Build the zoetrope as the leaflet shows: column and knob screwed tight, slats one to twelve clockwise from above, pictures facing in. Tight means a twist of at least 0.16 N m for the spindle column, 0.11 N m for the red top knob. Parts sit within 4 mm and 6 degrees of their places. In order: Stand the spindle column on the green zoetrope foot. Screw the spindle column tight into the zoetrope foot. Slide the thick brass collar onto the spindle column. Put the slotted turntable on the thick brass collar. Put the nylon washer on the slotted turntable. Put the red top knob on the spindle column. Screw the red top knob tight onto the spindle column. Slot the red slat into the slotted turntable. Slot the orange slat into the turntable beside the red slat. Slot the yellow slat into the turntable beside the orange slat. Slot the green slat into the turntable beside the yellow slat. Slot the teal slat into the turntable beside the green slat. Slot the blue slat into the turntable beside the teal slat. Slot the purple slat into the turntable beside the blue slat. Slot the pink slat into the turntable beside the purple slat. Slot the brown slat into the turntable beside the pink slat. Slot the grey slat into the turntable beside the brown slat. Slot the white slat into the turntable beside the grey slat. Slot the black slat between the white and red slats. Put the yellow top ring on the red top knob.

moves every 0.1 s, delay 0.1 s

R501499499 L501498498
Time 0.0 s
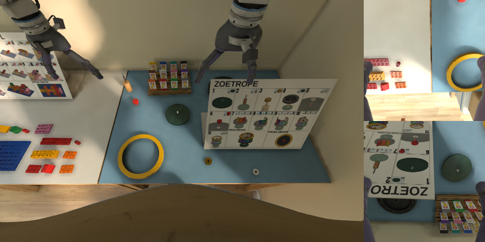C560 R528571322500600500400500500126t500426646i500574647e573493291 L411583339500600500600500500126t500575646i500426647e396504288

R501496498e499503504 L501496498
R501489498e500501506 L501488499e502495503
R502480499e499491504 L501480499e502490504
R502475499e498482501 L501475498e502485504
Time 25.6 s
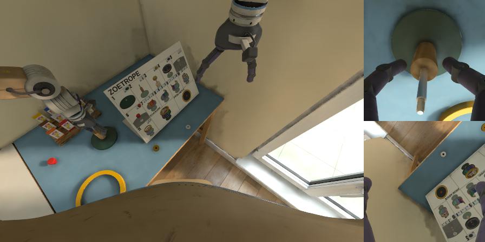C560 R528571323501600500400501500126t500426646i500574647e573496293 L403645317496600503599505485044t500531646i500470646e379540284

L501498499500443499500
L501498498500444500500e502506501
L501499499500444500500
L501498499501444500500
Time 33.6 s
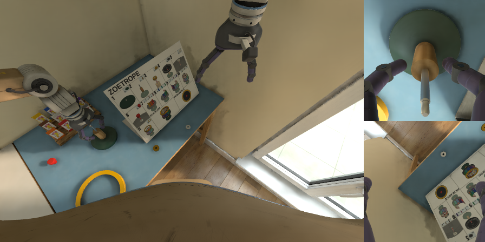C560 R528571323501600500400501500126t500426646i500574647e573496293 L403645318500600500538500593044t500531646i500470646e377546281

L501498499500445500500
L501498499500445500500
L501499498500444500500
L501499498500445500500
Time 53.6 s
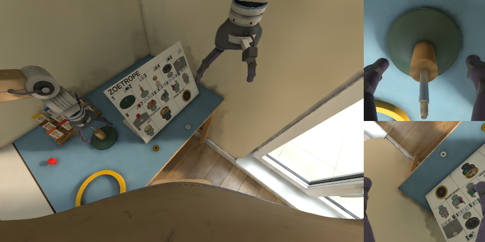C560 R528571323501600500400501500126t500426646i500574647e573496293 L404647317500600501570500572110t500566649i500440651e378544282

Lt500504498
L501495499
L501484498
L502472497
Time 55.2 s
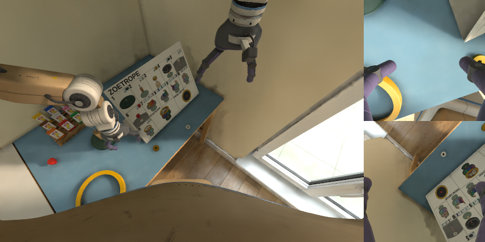C560 R528571323501600500400501500126t500426646i500574647e572496293 L442644302499600500592501538075t500551646i500459643e398546296

L549518502501513499500t500492494i500503493
L541515503501511500500t500492491i500503498
L530511502501508500500t500489488i500502499
L520506501501505499500t500489491i500500499
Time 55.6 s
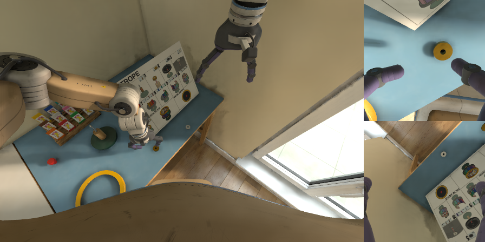C560 R528571323501600500400501500126t500426646i500574647e572496293 L463652302499600500598501520054t500539640i500469631e419554301

L510502501t500492499i500510496
Lt500504502i500501500
L499499499500500500500t500502497
Lt500500496
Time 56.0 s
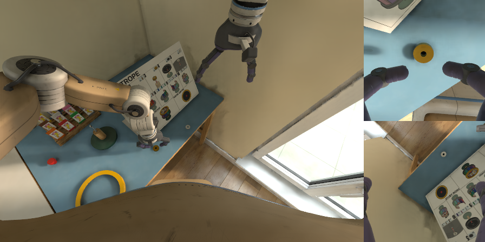C560 R528571323500600500400500500126t500426646i500574647e572496293 L468654303500600501599500515038t500530635i500475629e424555301

Lt500497497
Lt500495499i500510496
Lt500499500i500499500
L499499499
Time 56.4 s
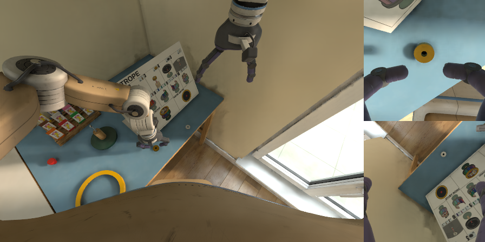C560 R528571323500600500400500500126t500426646i500574647e572496293 L468654303499600501599500515035t500528630i500477629e424555301

Lt500501500
hold
hold
L499508500
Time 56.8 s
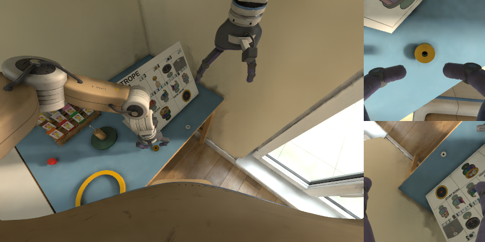C560 R528571323500600500400500500126t500426646i500574647e572496293 L468654303499600501599500515041t500529630i500472630e424555301

L498517501
L499519500
L500515499
L500512499
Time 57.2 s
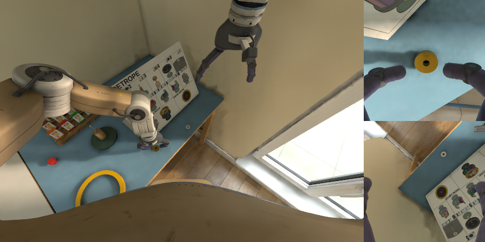C560 R528571323500600500400500500126t500426646i500574647e572496293 L467661303499600500599501515041t500529630i500471630e425559300

L499509499
L500505499
hold
hold
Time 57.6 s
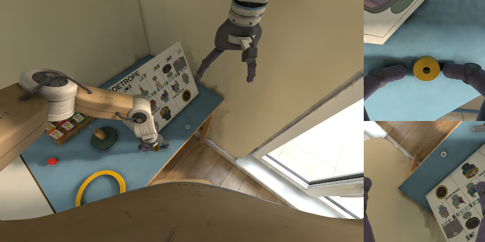C560 R528571323500600500400500500126t500426646i500574647e572496293 L467665304499600501599500515041t500529630i500471630e425562299

Lt500493500i500505500
L500500499
hold
Li500504500
Li500504501
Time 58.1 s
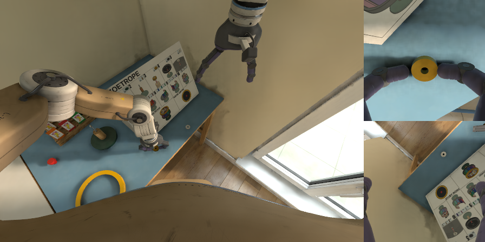C560 R528571323500600500400500500126t500426646i500574647e572496293 L467665304500600501599500515030t500522630i500475630e425562299

Li500504501
Lt500498501i500504501
Lt500497500i500505500
Lt500501500i500501500
Lt500499499i500504498
Lt500497498i500507497
Lt500496498
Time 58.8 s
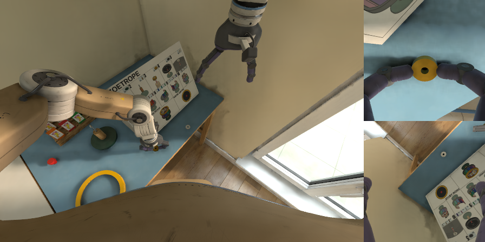C560 R528571323500600500400500500126t500426646i500574647e572496293 L467665304500600501599500515025t500522629i500480630e425562299

Lt500495498i500508497
Lt500495499
hold
L500497499
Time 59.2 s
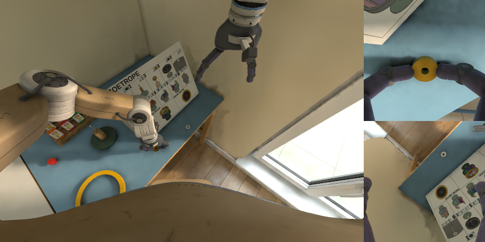C560 R528571323500600500400500500126t500426646i500574647e572496293 L467665303500600501599500515023t500521629i500481630e425562299

L500492499
L500483500
L499470499500499500500
L496461498
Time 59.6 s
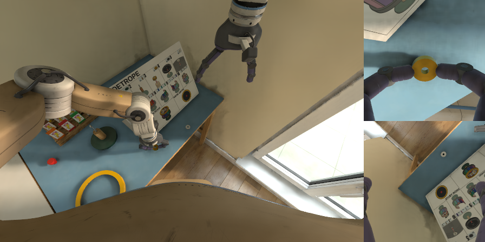C560 R528571323500600500400500500126t500426646i500574647e572496293 L467660303500600501599500515023t500521630i500481630e425560299

L484462495500496500500
L470468492499491500500
L455474488499487500500
L444479485499484500500
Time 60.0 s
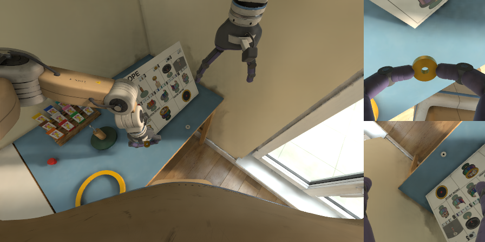C560 R528571323500600500400500500126t500426646i500574647e572496293 L456644301500600501596500527023t500521630i500481630e409549300

L439482484499482500500
L437483483499481501500
L439482483499482501500
L442482483499482501500e448482461
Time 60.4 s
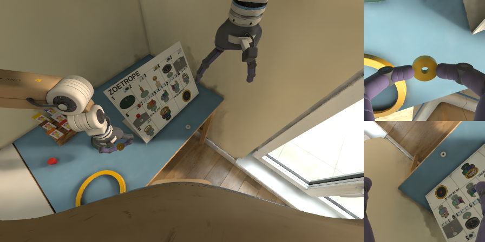C560 R528571323500600500400500500126t500426646i500574647e573496293 L433638295500600501588500548023t500521630i500481630e390545292

L444482484500482500500
L442482485500482500500
L441482484499482501500
L441482484499482501500
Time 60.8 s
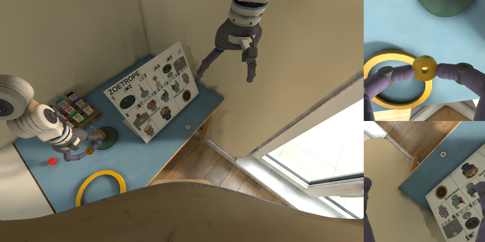C560 R528571323500600500400500500126t500426646i500574647e573496293 L409631289500600501572499569023t500521630i500481630e368538272

L444483485500484501500
L453486487500486501500
L464489490500489501500
L476492493500493501500
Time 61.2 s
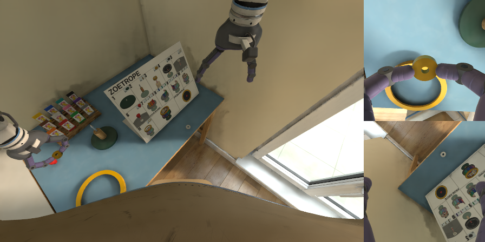C560 R529571323500600500400500500126t500426646i500574647e573496293 L387625284500600501555499584023t500521630i500481630e358536247

L488495496499496501500
hold
L501498500500500500500
L501498499
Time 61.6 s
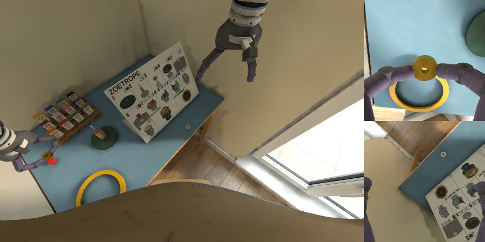C560 R529571323500600500400500500126t500426646i500574647e573496293 L382624283500600500550500586023t500521630i500481630e357536241

hold
hold
hold
Lt500495497i500507498
L502498499
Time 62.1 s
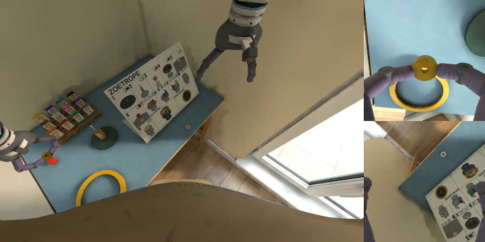C560 R529571323501600500400501500126t500426646i500574647e573496293 L382624283500600500551500586023t500521630i500481630e357536241

hold
hold
hold
B503499495
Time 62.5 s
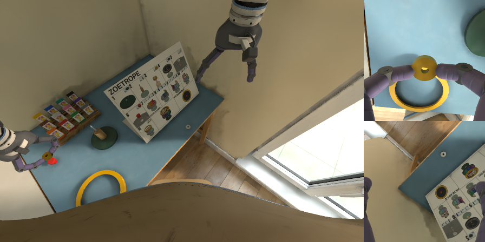C560 R528571323501600500400501500126t500426646i500574647e573496293 L382624283500600500550500586023t500520629i500481630e357536241

B511495481
B521490464
B528486451
L503498502 B530485448
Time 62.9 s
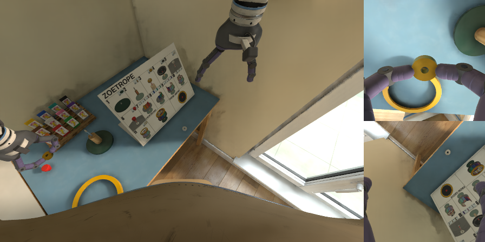C560 R529571324501600500400501500126t500426646i500574647e574497295 L383624284500600501551499586023t500520629i500481630e358536243

B527487454
B518492469
hold
hold
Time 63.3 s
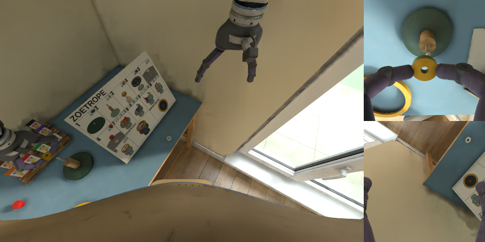C560 R528571322500600499400500500126t500426646i500574647e572496291 L382624282500600500551500586023t500520629i500481630e356536239

hold
hold
hold
hold
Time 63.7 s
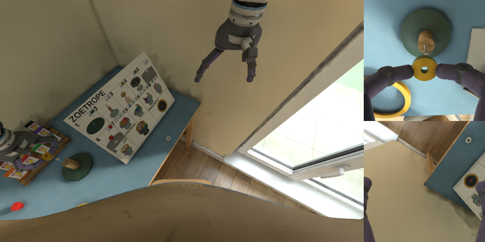C560 R528571323501600500400501500126t500426646i500574647e573496294 L383624283500600500550500586023t500520629i500481630e357536241

hold
hold
hold
hold
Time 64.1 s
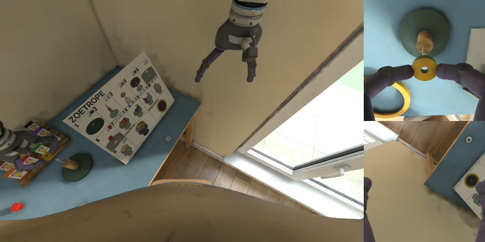C560 R528571323501600500400501500126t500426646i500574647e573496293 L382624283500600500551500586023t500520629i500481630e357536241

L502504500
L502509499
L503511498
L503509498
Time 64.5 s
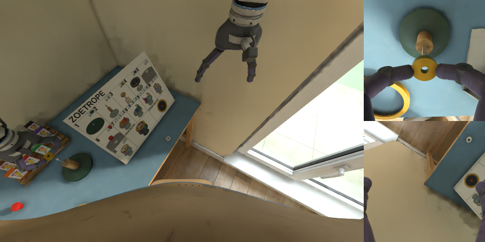C560 R528571323501600500400501500126t500426646i500574647e573496293 L383626283500600500551500586023t500520629i500481630e357536242

L502504499
hold
hold
hold
L501499499
